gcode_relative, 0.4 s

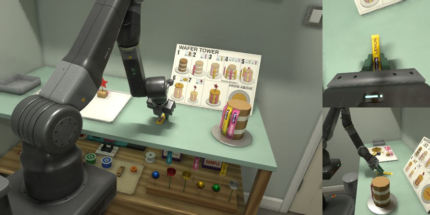R 607 -80 19, 57 6 -82, 2 -100 -6, 24. Base. Camera -304 -429 561, 82 33 -46, 41 -91 9

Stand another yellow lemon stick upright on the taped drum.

G91 G1 X2.4 Y-7.0 Z29.4 A-4.2 B1.3 C3.4 S18.6
